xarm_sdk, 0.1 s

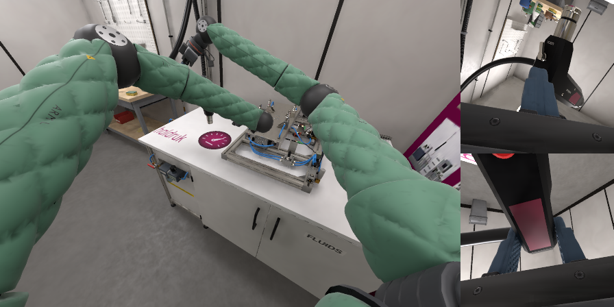R 945 20 452, 14 69 -71, -99 11 -9, 41. L 863 -196 286, 88 46 -9, -47 86 -20, 0. Camera 153 -25 601, 76 -19 -63, -24 -97 0
right.set_servo_cartesian([944.7, 20.3, 452.1, -172.5, 44.0, -91.0])
right.set_gripper_position(314)
left.set_servo_cartesian([862.9, -196.1, 285.5, -115.4, 77.3, -87.4])
left.set_gripper_position(0)

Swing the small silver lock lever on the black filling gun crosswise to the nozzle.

right.set_servo_cartesian([943.9, 19.5, 456.5, -172.6, 44.4, -90.2])
right.set_gripper_position(238)
left.set_servo_cartesian([862.5, -195.9, 285.8, -115.3, 77.3, -87.3])
left.set_gripper_position(286)
